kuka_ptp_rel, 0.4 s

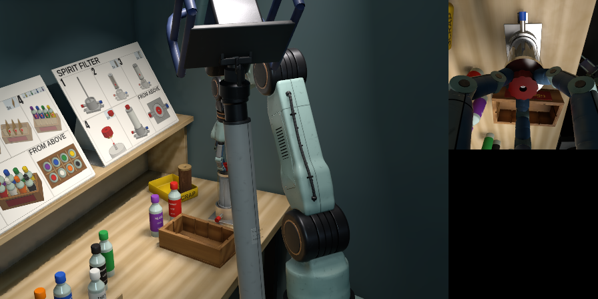R joints 9 13 94 2 63 168, 465 -69 180, 0 1 -100, -100 -5 0, 27, tips 0 -21 146, 18 11 146, -20 10 146. Torso joints 230. Base. Camera -851 728 871, 79 -47 -38, -52 -86 -1

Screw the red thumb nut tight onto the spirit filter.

PTP_REL {A1 0.06, A2 0.15, A3 -0.22, A4 0.02, A5 0.09, A6 -3.44}
GRIP(15.0)
SET_thumb({thumb_x 0.0, thumb_y -21.7, thumb_z 10.1})
SET_index({index_x 25.0, index_y 11.9, index_z 13.6})
SET_middle({middle_x -24.4, middle_y 16.4, middle_z 14.3})
